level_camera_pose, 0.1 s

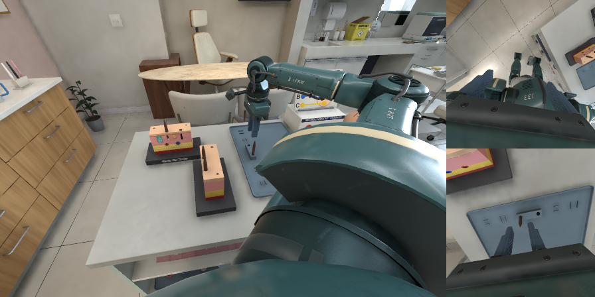R 106 356 525, 0 100 0, -19 0 98, 30. L -260 -14 -48, 0 100 0, 62 0 79, 110. Base. Head -52 40. Camera 1374, 0 64 77, 100 0 0
R526589381500600500481500598030 L435497238500600500562500579110 B500500500 E500500

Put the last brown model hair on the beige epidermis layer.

R529592381
